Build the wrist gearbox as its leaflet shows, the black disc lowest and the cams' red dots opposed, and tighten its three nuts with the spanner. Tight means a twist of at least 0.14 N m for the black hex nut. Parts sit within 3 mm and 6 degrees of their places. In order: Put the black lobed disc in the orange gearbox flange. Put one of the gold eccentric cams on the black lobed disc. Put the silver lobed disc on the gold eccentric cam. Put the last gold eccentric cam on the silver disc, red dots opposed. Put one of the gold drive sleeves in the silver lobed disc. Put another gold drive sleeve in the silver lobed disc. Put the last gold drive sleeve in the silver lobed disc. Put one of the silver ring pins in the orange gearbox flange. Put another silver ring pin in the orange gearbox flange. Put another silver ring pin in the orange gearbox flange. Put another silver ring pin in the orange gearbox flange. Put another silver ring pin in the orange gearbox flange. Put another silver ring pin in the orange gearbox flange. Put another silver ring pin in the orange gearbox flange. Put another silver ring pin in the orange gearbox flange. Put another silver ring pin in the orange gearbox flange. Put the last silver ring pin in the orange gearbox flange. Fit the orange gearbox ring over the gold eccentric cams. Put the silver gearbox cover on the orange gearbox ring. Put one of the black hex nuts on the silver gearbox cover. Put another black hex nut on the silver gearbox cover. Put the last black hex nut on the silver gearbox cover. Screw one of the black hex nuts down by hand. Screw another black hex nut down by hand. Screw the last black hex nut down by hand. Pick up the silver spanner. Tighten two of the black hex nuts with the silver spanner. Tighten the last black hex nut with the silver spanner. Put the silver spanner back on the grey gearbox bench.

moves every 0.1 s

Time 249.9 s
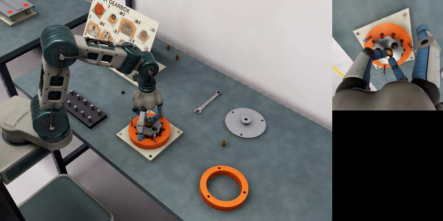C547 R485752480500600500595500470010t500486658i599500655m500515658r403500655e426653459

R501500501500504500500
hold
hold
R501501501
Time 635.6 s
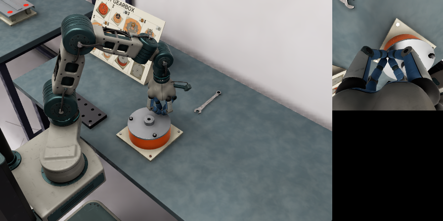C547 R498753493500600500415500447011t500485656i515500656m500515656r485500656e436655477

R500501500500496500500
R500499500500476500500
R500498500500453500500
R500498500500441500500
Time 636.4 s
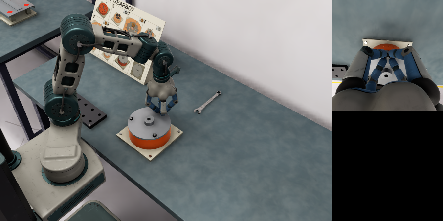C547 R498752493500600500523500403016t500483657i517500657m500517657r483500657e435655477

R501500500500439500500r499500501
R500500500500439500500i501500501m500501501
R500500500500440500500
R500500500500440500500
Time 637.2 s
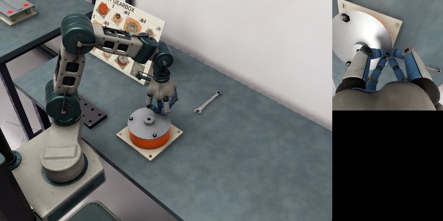C547 R498752493500600501590499543018t500482657i519500658m500519658r482500658e436654476

R501500500499439500500
R500500500500439500500
R499500500500439500500
R500500500500439500500
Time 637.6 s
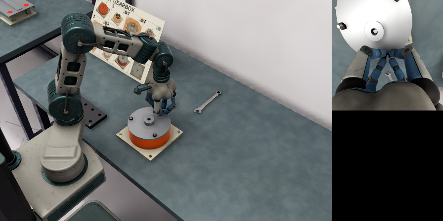C547 R498752493500600501522499597018t500482657i519500658m500519658r482500658e436653476

R501500500500440500500
R500500500500440500500
R500500500500439499500
R500500500500439499500e499501501
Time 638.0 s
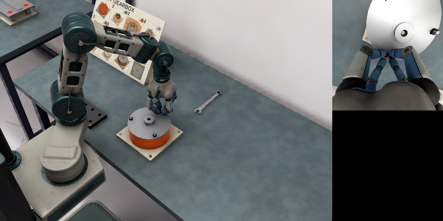C547 R498752493500600501438500579018t500482657i519500658m500519658r482500658e437653476

R500500500500439500500
R499500500500439500500
R500500499500443499500
R501502500500464499500
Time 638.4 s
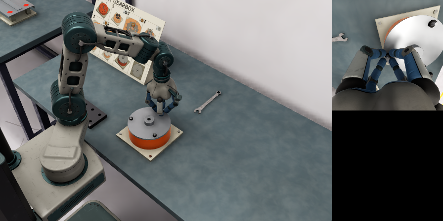C547 R498752493500600501400500503018t500482657i519500658m500519658r482500658e437653476

R500503500t500504501i494500500m500494500r506500500
R500503500500498500500
Rt500505500i494500500m500494500r501500499
Rt500501500i499500500
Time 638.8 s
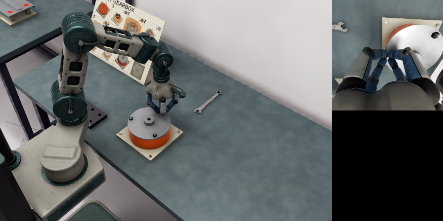C547 R498752493501600501400501491010t500486658i514500658m500514658r482500659e437652476

Rt500504498i495500497m500495497r509500496
Rt500505497i492500495m500492495r513500495
R500503500500505500500
R500502500500525500500r507500497
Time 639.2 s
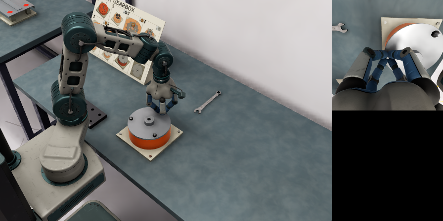C547 R498752493501600500400501497006t500487657i513500657m500512657r488500657e437653476

R500502500500548501500
R500503500500560501500
R500503500500562501500i495500498m500495498
R500503500500562500500
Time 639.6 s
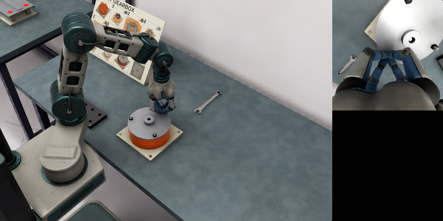C547 R498752493500600501431500572005t500488656i512500656m500511656r489500656e437653476

R500503500500562501500
R500503499500563501500
R500503499500563501500
R500503500500562500500e498504502
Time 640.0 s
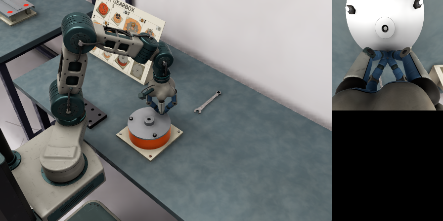C547 R498752493500600501513499599005t500488656i512500656m500511656r489500656e437653476

R500503500500562501500
R499503500500562501500
R500503500500562501500
R499503500500563500500
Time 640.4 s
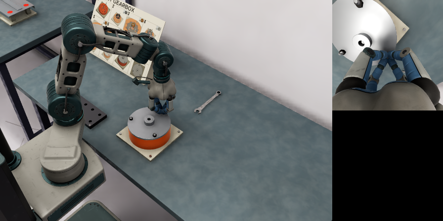C547 R498752493500600500585500552005t500488656i512500656m500511656r489500656e436654476

R499503500500563500500
R500503500500562501500
R500503500500562501500
R500503500500562500500m501496498r506500497
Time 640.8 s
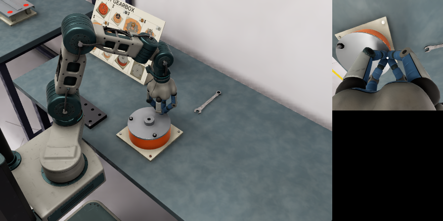C547 R498752493500600500597500477004t500488656i512500656m500511656r489500656e436654476

R499503500500562500500m501496498
R499503500500562500500m501496498
R500503500500563501500m501496498
R500503500501563500500m502496498
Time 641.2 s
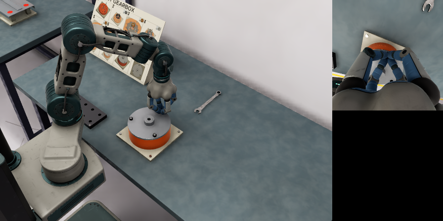C547 R498752493500600500543500410004t500488656i512500656m500511656r489500656e436654477

R500503500500562500500m502496498
R500503500500562500500i495500498m502496498e498504501
R500503500500562500500m502496498
R500503500500563500500m502496498
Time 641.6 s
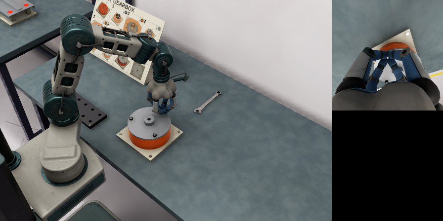C547 R498752493500600500447500415004t500488656i512500656m500511656r489500656e435655477

R500503500500559500500t500502499i496500498m501497499r505500498
R500503500500538500500t500501499i498500499m500499499r501500499
Rt500499500i501500500m500501500r499500500
Rt500497500i503500500m500503500r496500500
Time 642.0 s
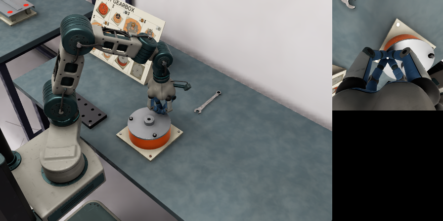C547 R498752493501600500416501446006t500487656i513500656m500512656r488500656e435655477

R500503500500501501500t500496500i504500500m500504500
Ri503500500m500503500
Rr498500500
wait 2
Ri502500500
Ri502500501m500502501
Ri502500501
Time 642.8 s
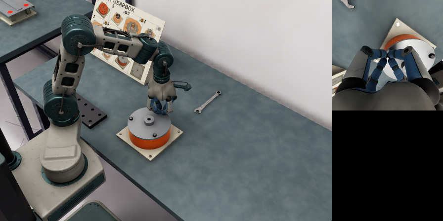C547 R498753493500600500415500447012t500484656i515500656m500515656r485500656e436655477

Ri502500501
hold
R500500499500487500500
R500498499500464500500
R500497500500446500500i502500501
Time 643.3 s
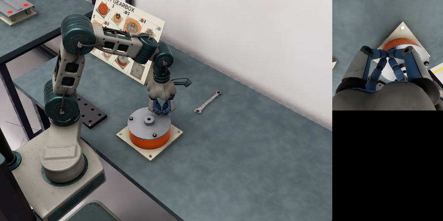C547 R498752493500600500438500421014t500484656i517500657m500516657r484500656e436655477

R501498500500440500500t500500501r499500501
R500500500500439500500t500499501m500501500r498500501
R500500500500439500500t500498501m500502500r498500501
R500500500500439500500m500502501r498500501e499502501
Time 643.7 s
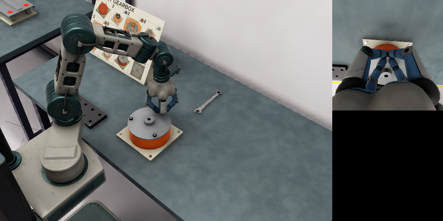C547 R498752493500600500523500403016t500482657i518500657m500517657r483500657e436654476

R500500500500439500500
R499500500500439500500
R501500500500439500500
R501500500500439500500
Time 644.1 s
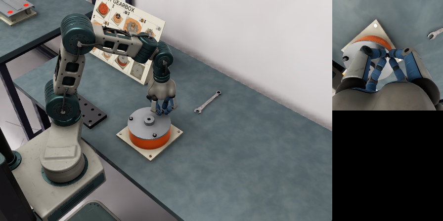C547 R498752493500600500590500457018t500482657i518500657m500519658r482500657e435654477

R500500500500440500500
R500500500500440500500
R500500500500439500500
R500500500500439500500
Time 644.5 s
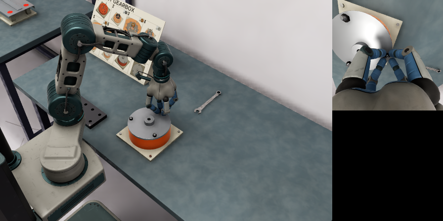C547 R498752493501600500595499533018t500482657i518500657m500519658r482500657e436654476

R500500500500439500500
R500500500499439500500e500502502
R500500500499439500500
R499500500500439500500
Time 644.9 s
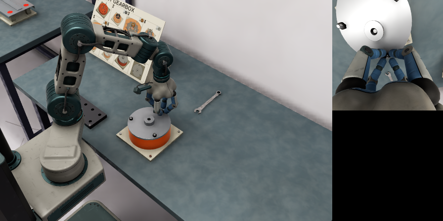C547 R498752493500600500523500597018t500482657i518500657m500519658r482500657e436654476

R500500499500439500500
R500500500500439500500
R500500500500440500500
R500500500500440500500
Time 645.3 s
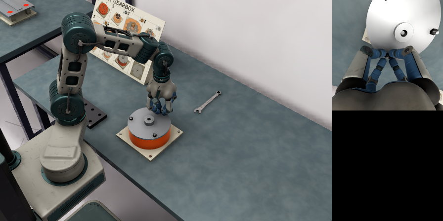C547 R498752493500600500439499579018t500482657i518500657m500519658r482500657e437653476

R501500500500439499500
R500500500500439499500
R500500500500439500500
R500501500500452500500e500502501
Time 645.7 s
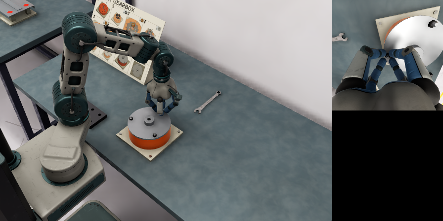C547 R498752493500600500400500503018t500482657i518500657m500519658r482500657e437652475

R500503500500476500500
R499503500t500505500i496500501m500494500r505500500
Rm500495500
Rt500505500i496500500m500495500r505500500
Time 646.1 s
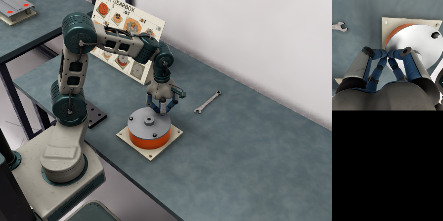C547 R498752493500600500400500491012t500484658i515500658m500515658r486500658e437653476

Rt500499500i495500500m500499500r505500500
Ri494500500r505500500
Rt500503499i498500499m500497499r502500499
Rt500507497i494500496m500492496r506500496
Rt500507497i493500495m500491496r508500495
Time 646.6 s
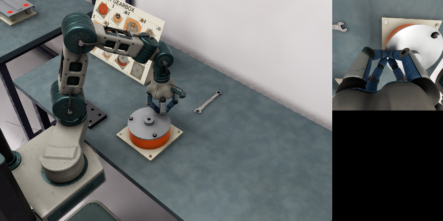C547 R498752493500600500400500491009t500486657i513500658m500514658r487500658e437653476

hold
hold
R500502500500514500500
R500503500500538500500
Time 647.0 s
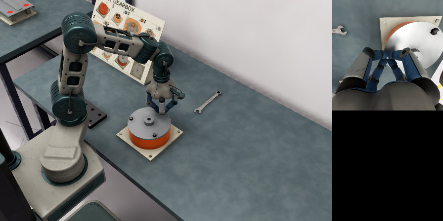C547 R498752493500600500400500498005t500488656i511500657m500511657r488500657e437653476

R500503500500555500500
R500503500500561500500
R500503500500562501500
R500503500500563501500
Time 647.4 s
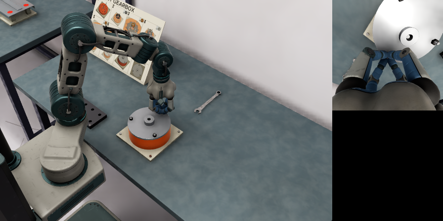C547 R498752493500600501431500572004t500488656i511500656m500511656r489500657e437653476

R501503499500563501500
R500503499500562500500
R500503499500562500500
R500503499500562501500
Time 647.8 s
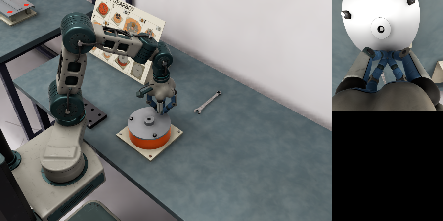C547 R498752493501600500524499597004t500488656i511500656m500511656r489500657e436653476

R500503499500563501500
R500503499500563501500
R500503499500549501500t500502500i497500499m500498499r503500499
R500503500500525501500t500500501i499500500m500500501r499500500
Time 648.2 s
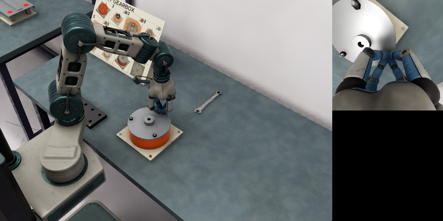C547 R498752493500600500584500554005t500488657i512500657m500511657r489500657e437653476

Rt500498500i502500500m500502500r498500500
Rt500496500i504500500m500504500r496500500
R499503499500501500500t500496499
hold
